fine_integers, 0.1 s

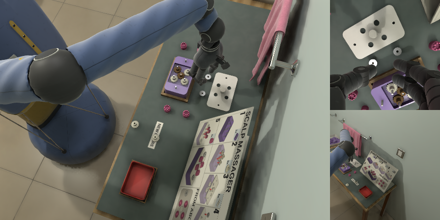R 766 287 119, 1 0 -100, -36 -93 0, 29, tips 0 -26 176, 15 25 178, -15 25 178. Camera 942 -239 1114, -23 30 -93, 87 48 -5
76631,28721,11856,30879,-5753,193,2852,0,-2646,17626,1517,2454,17777,-1517,2458,17784

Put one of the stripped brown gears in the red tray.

73030,28120,11946,30854,-5740,55,2847,0,-2652,17621,1517,2466,17772,-1517,2411,17790
